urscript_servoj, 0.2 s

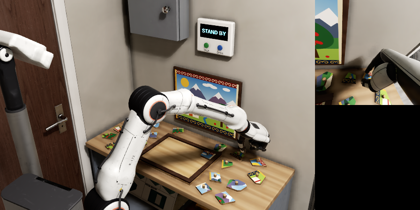R joints 27 24 95 2 21 8, 722 -286 79, 21 17 -96, 74 -67 4, 9, tips 22 45 177, 22 89 178, 8 62 106, -14 57 94, -31 56 84. Torso joints 435. Base. Camera -583 -567 952, 78 44 -45, 47 -88 -5
servoj([0.4755, 0.4269, 1.6650, 0.0390, 0.3733, 0.1385])
rq_move(237)
set_thumb([0.022, 0.045, 0.177])
set_index([0.022, 0.089, 0.178])
set_middle([0.008, 0.062, 0.106])
set_ring([-0.014, 0.057, 0.094])
set_little([-0.031, 0.056, 0.084])
set_torso([0.435])
set_base([0.000, 0.000, 0.0000])

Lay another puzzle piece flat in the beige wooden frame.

servoj([0.4466, 0.4394, 1.6497, -0.3338, 0.3895, 0.5911])
set_little([-0.030, 0.056, 0.084])
